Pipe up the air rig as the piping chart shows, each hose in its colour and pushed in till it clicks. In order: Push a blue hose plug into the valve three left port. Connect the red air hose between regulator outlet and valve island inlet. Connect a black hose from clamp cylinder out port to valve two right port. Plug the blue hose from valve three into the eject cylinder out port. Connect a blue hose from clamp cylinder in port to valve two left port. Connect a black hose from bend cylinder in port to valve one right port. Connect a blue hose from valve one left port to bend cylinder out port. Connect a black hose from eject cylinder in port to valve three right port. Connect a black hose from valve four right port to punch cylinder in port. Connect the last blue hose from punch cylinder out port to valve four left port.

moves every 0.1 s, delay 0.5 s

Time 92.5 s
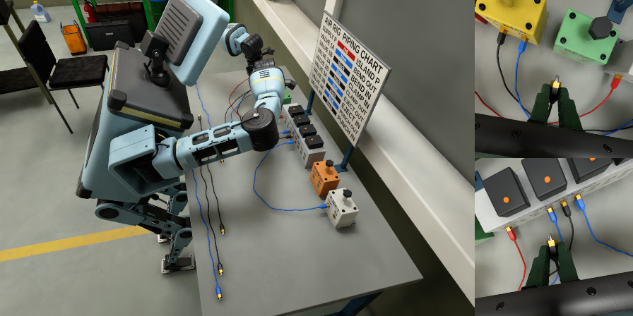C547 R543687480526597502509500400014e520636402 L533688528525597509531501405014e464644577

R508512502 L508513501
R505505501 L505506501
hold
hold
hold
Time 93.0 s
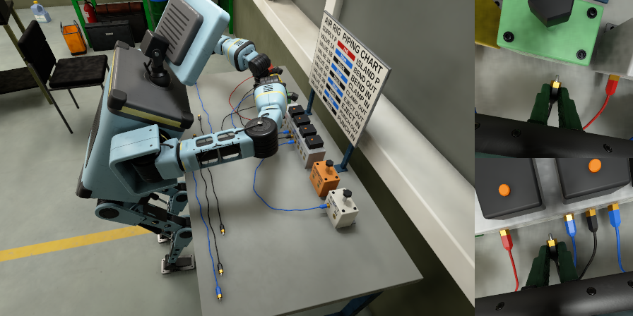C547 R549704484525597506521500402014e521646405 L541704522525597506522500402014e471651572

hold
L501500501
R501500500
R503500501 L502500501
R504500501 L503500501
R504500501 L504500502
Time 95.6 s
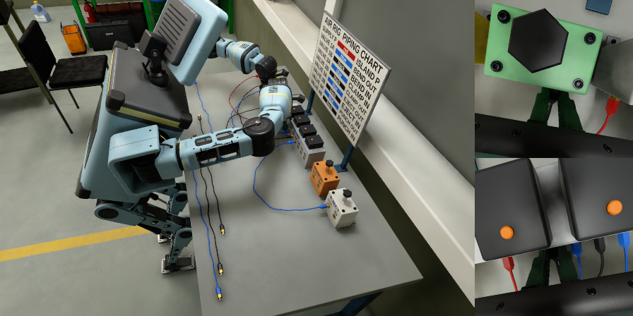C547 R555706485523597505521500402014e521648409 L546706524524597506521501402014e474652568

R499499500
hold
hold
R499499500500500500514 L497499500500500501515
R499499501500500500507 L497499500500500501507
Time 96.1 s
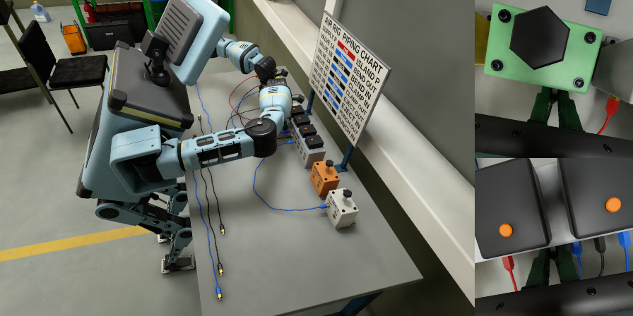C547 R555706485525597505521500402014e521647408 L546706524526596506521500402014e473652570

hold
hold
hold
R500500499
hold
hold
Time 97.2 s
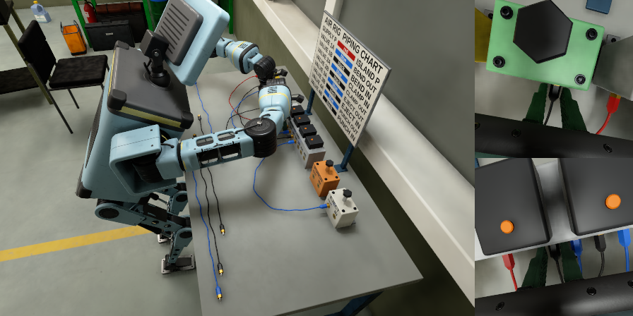C547 R555705485525597506521500402021e521647408 L546706524525597506521501402021e472652570

R472484490500508500500 L466484508500492500500
R465490485500512500500 L458491513500488500500
R464494484500515500500 L456495517500485500500e472495523
R465495483500516500505e498487491 L456497519500483500505e470496522
R467497484499516501500 L457498519500483501500e470499520
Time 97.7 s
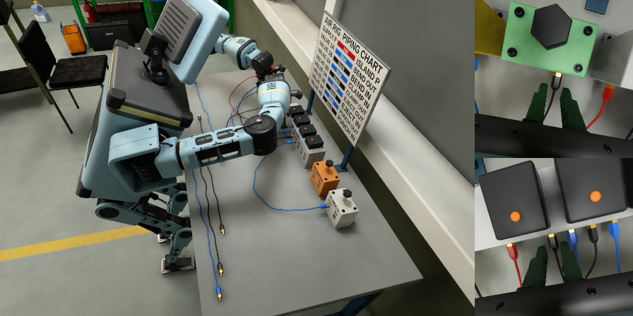C547 R550698484526596505519500402021e521642405 L540698524525597507524501403021e469648573

R470498485499516501500 L457497520500482501503e469498518
R472499485500517501500 L458498521500482501500
R473499485500517500500 L458500521500482501500
R473499485500516500500 L458500521500481500500
R473500486500516501500 L459501523500481500503
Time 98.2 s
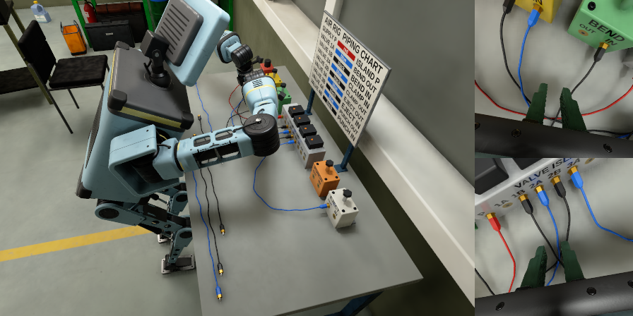C547 R531694475527596498492500400026e520636399 L516695533523596513550500413026e454646584

R474500486499516501504 L462501524500482501500
R476501485499516500500 L465501524500482501500
R476501485500516500500 L466501524500482500500
R477501485500516501500 L466501523500482500503
R478502485500516500500 L467501523500482501500
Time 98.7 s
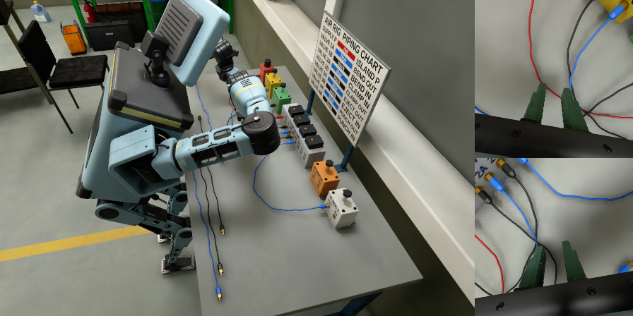C547 R516694467524597491462501408026e520633397 L493694545517596520577500436027e435648593

R478502486500516500500 L468502524500482501500
R479503487500517501504 L469502524500482500500
R481504487500517501500 L470502524500482500500
R482505487500516500500 L471504525500482500500
R484505488500516500500e499496500 L473506525500482501505
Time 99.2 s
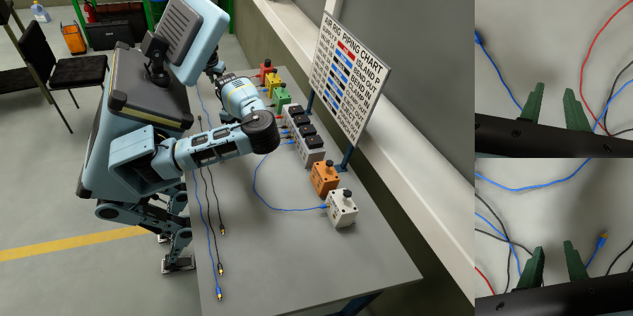C547 R503694459521596484436501424030e519632396 L474695558509596525594500466030e413652597

R485505489500516500500 L475506525500482501500e467507492
R486506489500515501500 L476506524500482500500e470508491
R489506490499513501503 L479506521501485500497e475508491
R493504493500511500500e500500499 L484504518501488500500e481505493
R495504495500508500496e500499498 L489504514500491500500
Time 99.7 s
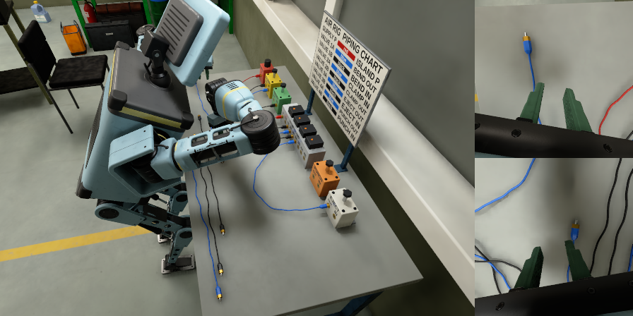C547 R493696452514597478415501447034e519630396 L458697572500597526600500500030e391656594

R498503497500506500500e500499499 L493503510500494500500
R499502498
L499500501500499500500
hold
hold
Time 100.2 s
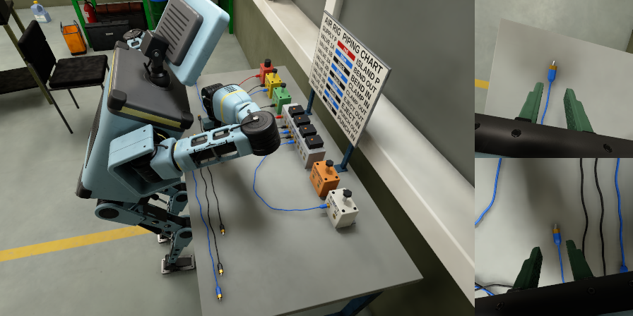C547 R487700447508597476405500469032e519631394 L448700583493597525596500527032e379660590

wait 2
R500505498 L500505502
R501511497 L499510504
R502516496 L498515505500501500500
R503518497 L498519505
R501520498500501500500 L499520503
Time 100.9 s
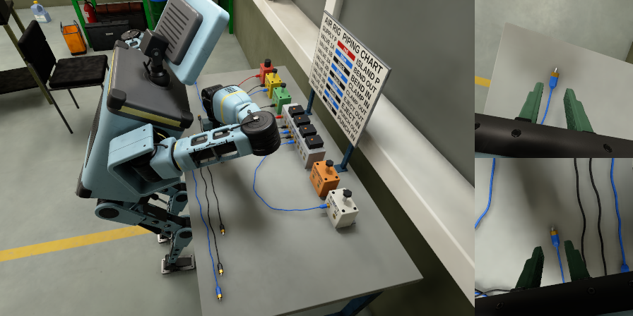C547 R487700447508597475404500471032e519631394 L447700584493597525596500529032e377660589

R500520498 L500520502
R500517499 L500516501e499503499
R500512500e501505502 L500511500
R499506500 L500505500
R500501501
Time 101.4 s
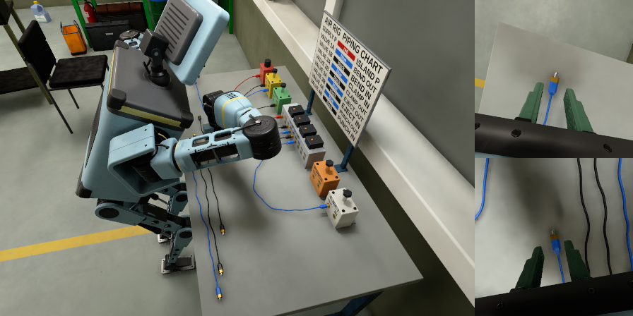C547 R488707445508597475404500471032e521636394 L446708586493597525596500528032e375659588

hold
hold
R500500500500500500468 L500500500500500500468
hold
hold
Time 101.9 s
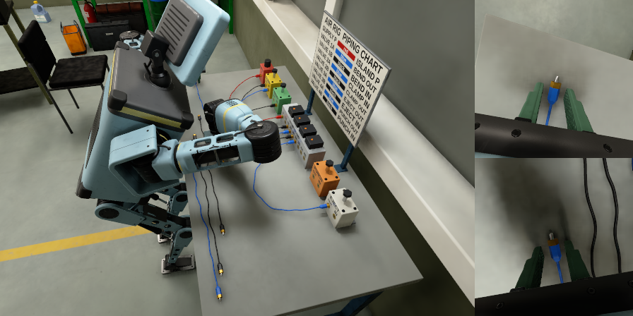C547 R488714445508597475404500472032e521639395 L446714586493597525596500528032e375660588

hold
hold
hold
R500493500500498500500 L501493499500502500500
R499485502500497500500 L501484498500504500500
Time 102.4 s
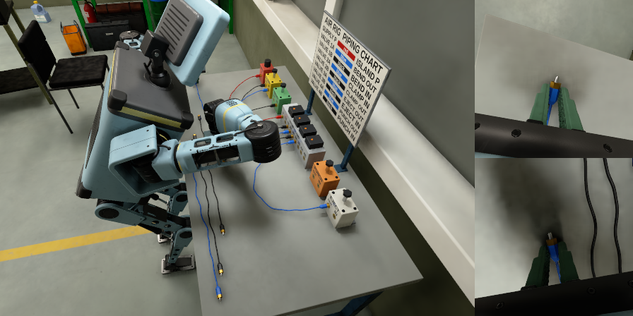C547 R488714445508597475404500472014e521639395 L446714586493597525596500528014e374660588

R499477504500495500500 L501474496500506500500
R501471505500493500500 L504467495500509500500
R506466507500490500500 L513464495500512500500
R512464508500488500500 L522464495500514501500
R520467510500488500500e495483495 L529468496500514501500
R525471511499487500500e496486495 L534473496500514500500e537492513
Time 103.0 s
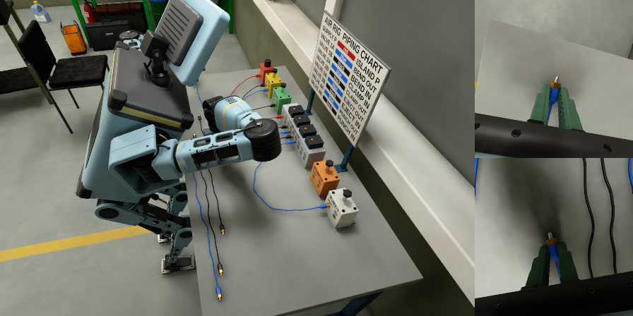C547 R487708446509597476405500467014e521636395 L447707585495597525597500522014e374660588

R528475512499487500500e497492496 L537478494500513500500
R530477512500487500500e498496496 L539480493501513500500
R533480512500486500500e499497497 L541482491501515500500
R534484513500485499500 L543485490500516500500
R532489515500485499500 L544490489500516499500
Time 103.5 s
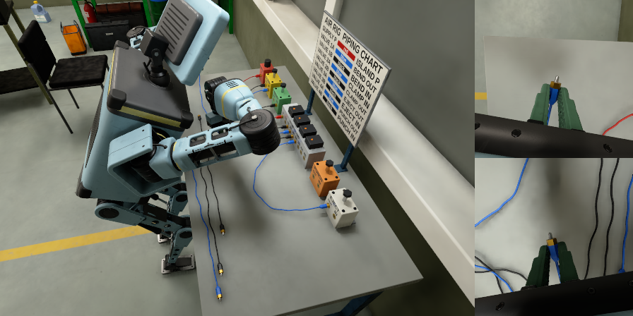C547 R496690451514597478415500447014e518627392 L459689583501597526600500497014e389656594

R531492516500485500500 L544494488500516499500
R531494516500485500500 L543495487500517500500
R531495516501484499500 L542495485500517500500e535489495
R531496517501484499500 L542495484500516499500e535489493
R529496518500485500500 L541495483500516499500e533491492
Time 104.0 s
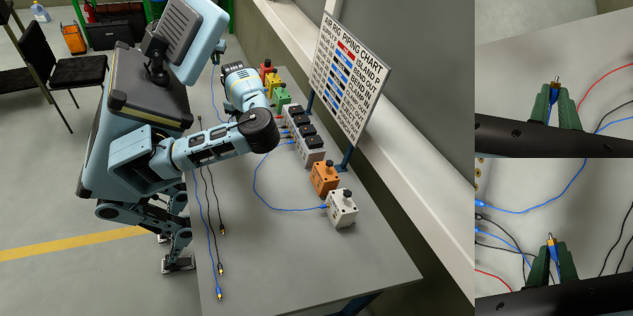C547 R513680458519597482432500427014e518626392 L482680578508597525595500469014e412650596

R527497519500485500500 L540497482500517500500
R525497519500484499500 L538498482500517500500
R520497519500484499500 L534499480500517499500
R515499519500485500500 L529501477500517499500
R509504520501485500500 L524505473500517499500
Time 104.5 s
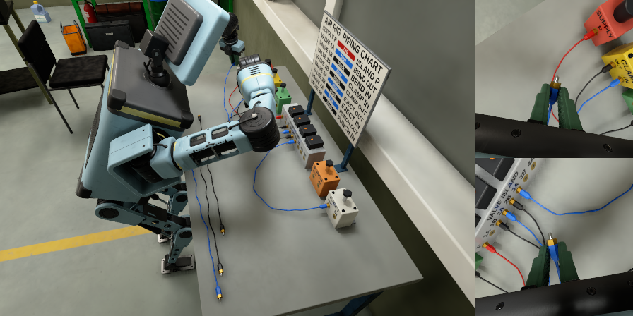C547 R532677468523597489459500409014e518628396 L508677568515597521579501438014e432644593

R506509519501485499500 L520510468500517500500
R504515519500484499500 L516514465500516500500e519501490
R504520519500485500500 L513518463500516500500e518501490
R504525519500485500500 L512522464499515500500
R505529518500486500500 L512528467499514500500
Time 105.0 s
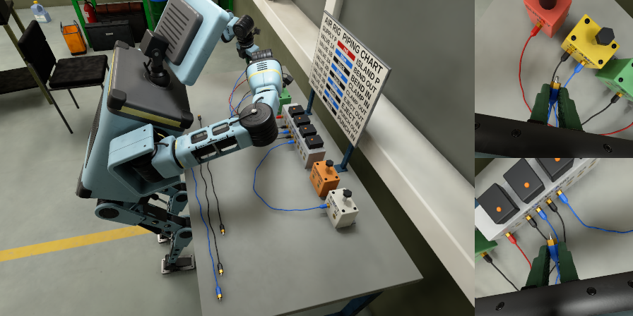C547 R540677478525597496484500401014e518631404 L523678557521597515557500418014e447643587

R506535514500489500500 L514534475500512500500
R509536510501492500500 L516535483500509499500
R509532507501495500500 L515531492500505499500
R509525504 L513525497500503500500
R509517502 L511517501
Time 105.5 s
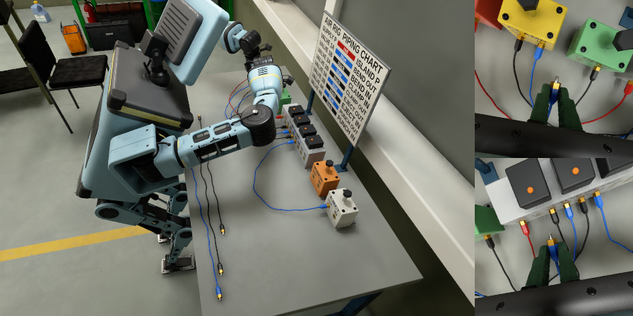C547 R543689488526597503513499401014e519639410 L531689538524597508531500405014e458646581

R508511502500500500500 L509511502e504502497
R505505501 L505505502
hold
hold
hold
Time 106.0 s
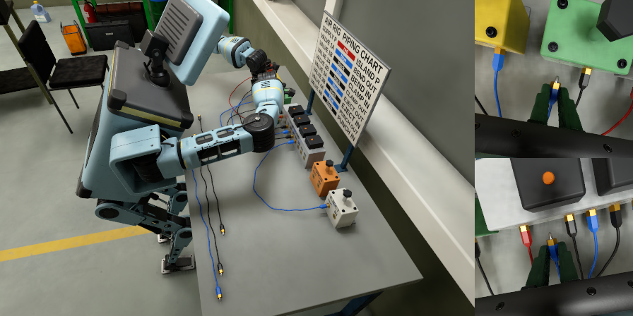C547 R548704492525597506521500402014e520648413 L539704533525597506521501402014e464653578

L501500500
R502500500 L502500501
R503500501 L502500502
R503500501 L503500502
R504500501 L504500502
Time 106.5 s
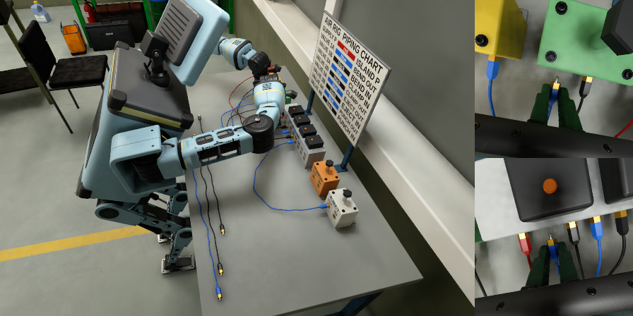C547 R549706492525597506521500402014e520649413 L540706533525597506521501402014e465653577

R505500500 L504500501
R504500501 L504500501
R505499501 L504500502
R505499501 L505500503
R506499501 L506500503
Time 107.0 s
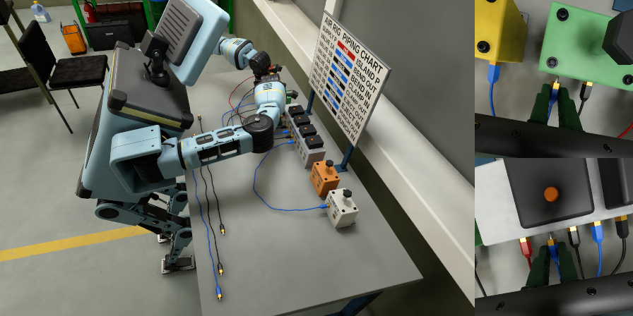C547 R550706492525597506521500402014e520649414 L541706534525597506521501402014e465653577

R507499501 L507500503
R508499501 L508500503
R509499502 L509500504
R510499502 L510500504
R510499502 L509501503
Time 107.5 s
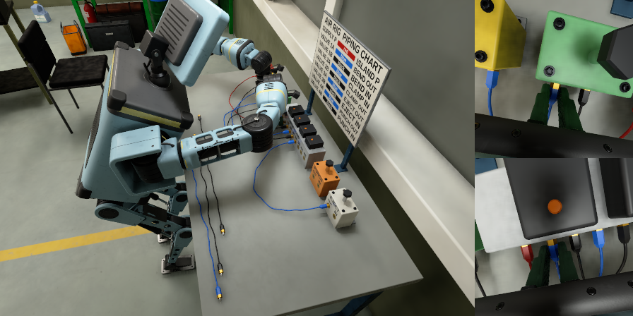C547 R552706493524597505521500402014e519649415 L543706534524597506521500402014e467654576

R509499502 L509501503
R510499502 L510501503
hold
hold
L509501503
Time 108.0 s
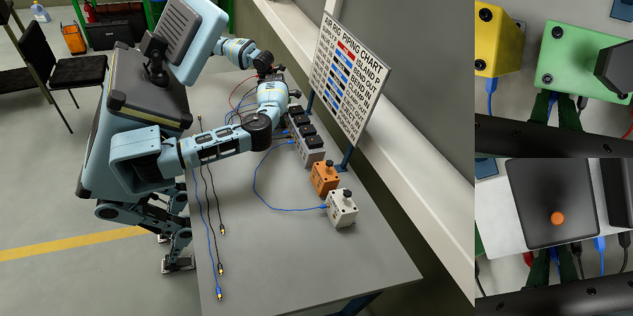C547 R553706493524597505521500402014e519650416 L544706535524597506521501402014e468654574

R508500502 L508501502
R506499502 L506501502
R504499501 L504501502
R502499501 L502501501
R500499500 L500501501
R499500500 L499501500
R497500500 L498501500
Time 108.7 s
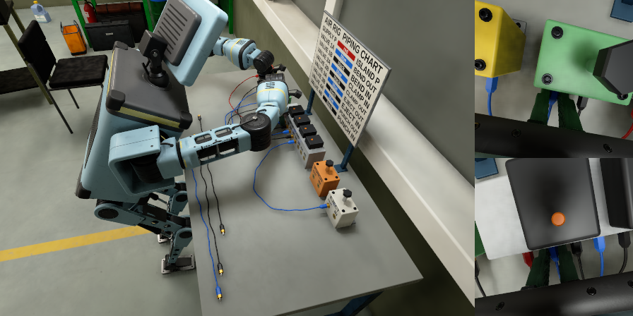C547 R553706493524597505521500402014e519650416 L544706535523597506521501402014e468654575

hold
hold
R497500500500500500515 L498501500500500500514
R497500500500500501507 L498501500500500500507
hold
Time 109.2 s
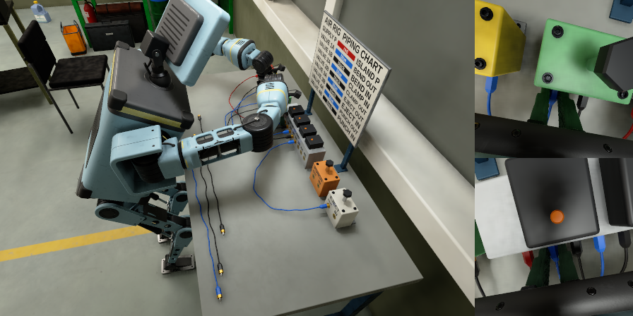C547 R553706493526597506521500402014e519649415 L544706535525597506521500402014e467654576

R500500499
L500500500
hold
hold
R498492500 L498492500
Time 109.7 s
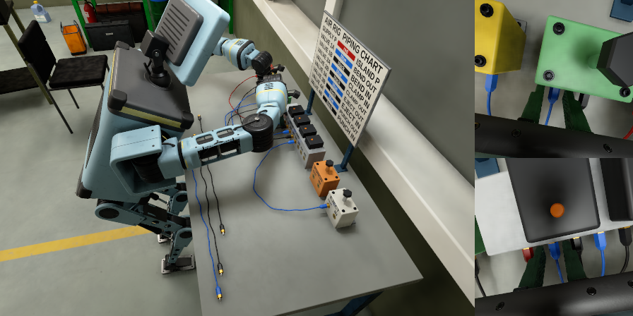C547 R552706493525597506521500402021e519649415 L544706535526596506521500402021e466654576

R496485500e499488499 L495484499
R489479496500501499500 L488479500500498500500
R482479491500504499500 L481479503500496500500
R475484485500509500500 L471484508500491500500e481490514
R471490480500514501500 L464490513500486501500e476492517
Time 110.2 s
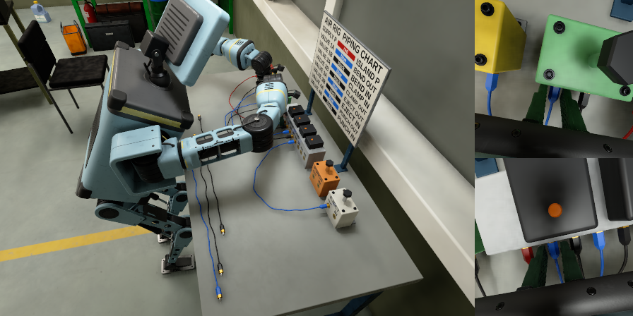C547 R552705493525597506521500402021e519649415 L543705535526596506521500402021e466654576

R471494479500517501500 L462495515500484501500e474495517
R474496478499518500504 L463497515500483500505
R476497478499518500500 L466497514500483500500
R476500479500517501503 L467499513499483501500
R478499479500517501500 L469499513500483501500
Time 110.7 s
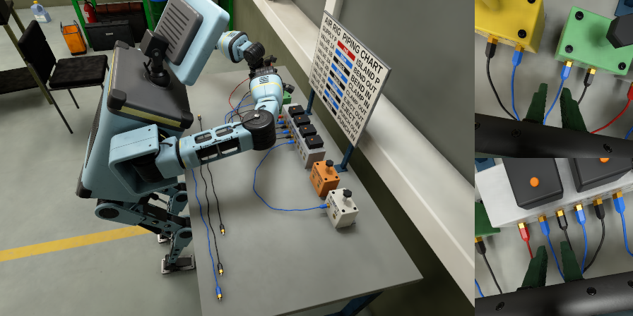C547 R541695487526596503508501400021e520641408 L531695538525596509534500406021e458649582

R479500479500517500500 L471500514500483500500
R479500479500517500500 L471500515500483500500
R479500480500517501503 L470500516500484501500
R480501480500517501500 L471500516500484501504
R480501480499517500500 L472501516500483500500
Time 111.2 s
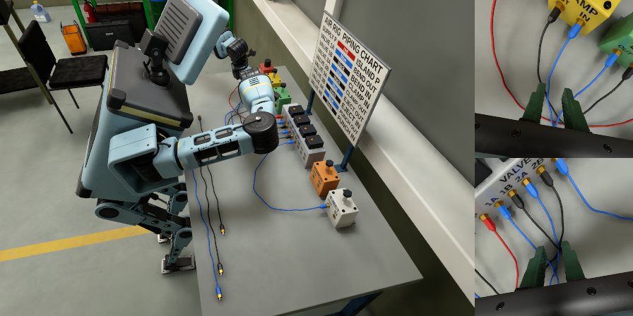C547 R527694474525596493472501404024e520638401 L510694546520596517565500424026e445649589

R481500480499517500500 L473501515500483500500
R481500480500517501503 L473501515500483500500
R482501480500517501500 L474501516500483501500
R484502481500517500500 L476501517500484501500
R485502481500517500500e499496490 L476502517500483500500
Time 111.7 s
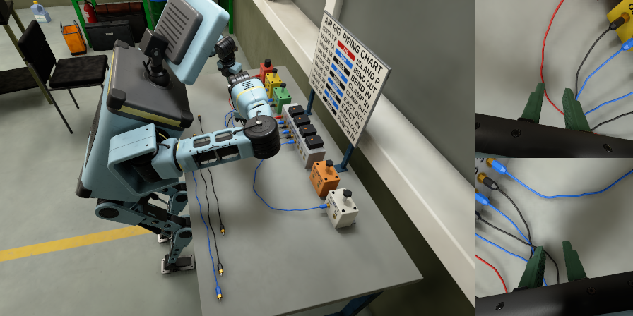C547 R516694463522596486445501416027e521636396 L496694554515596522584500446030e431650594

R485503481499517500500 L477502517500483500505
R486503482499517501500 L478503517500483500500
R488504482500517501505 L479505518500484500497
R489505482500517500500 L481505519500484501500
R490505483500517500497 L482504518500484501500
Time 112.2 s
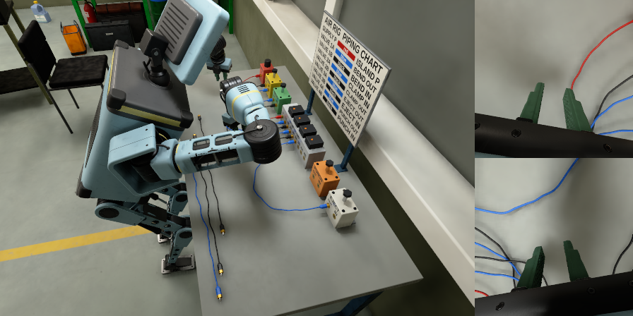C547 R506695452516597480419501441030e521635390 L480695564506597525598499479031e418652596

R493504486500515500500 L485504516500485500500
R494504489500512500500 L488504514500488500500
R496503492500508500500 L492503510500492500500
R498502494500506501500 L495502507501494500500
R499501497 L498501504
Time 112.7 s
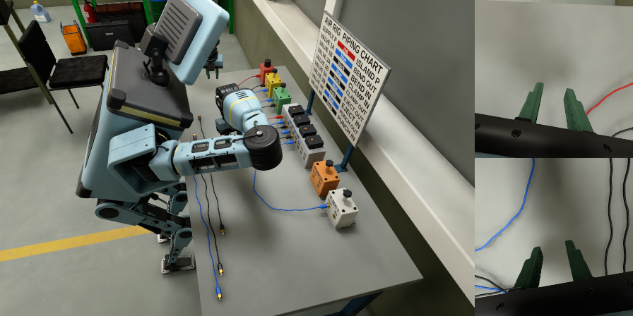C547 R500697442508597476405501470032e521636384 L470697574498597526600500509032e405654596

hold
hold
hold
B499498500
B497493500
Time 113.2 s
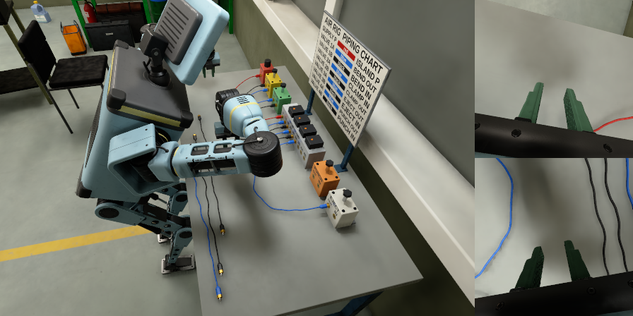C547 R498699439505597475402500482032e520637380 L467699578495596526598500521032e400654596

B496489500
L500499498500500500500 B495484500
B493480500
B491477500
B490473500
B489470500
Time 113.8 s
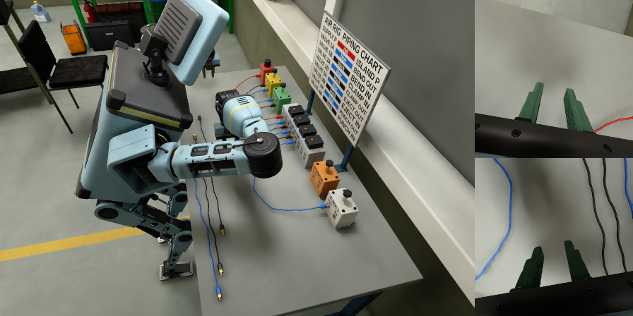C547 R498699436505597475402500481032e520637377 L466699576495596526598500521032e399654593

B489468500
B488466500
B487464499
B487464499
B487463500
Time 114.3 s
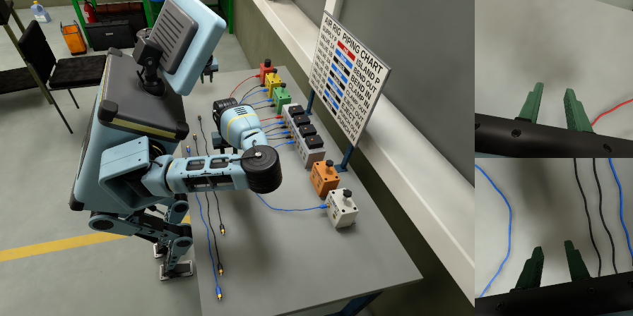C547 R496699422505597475402500481032e518637363 L464699561495597526598500521032e398654579

B487463500
B487464500
B487466500
B488468500
B489470500
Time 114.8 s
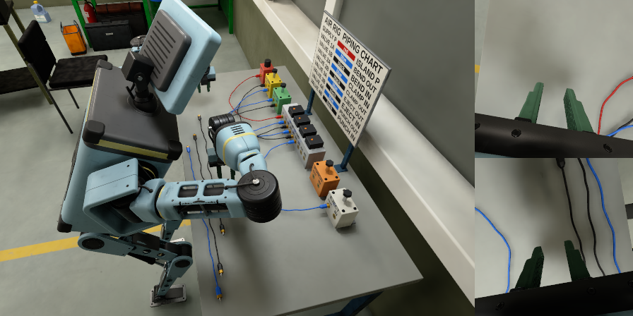C547 R493699401505597475402500481032e516637342 L462699540495596526598500521032e396654558

B491472500
B492476500
B493480500
B494484500
B496489500
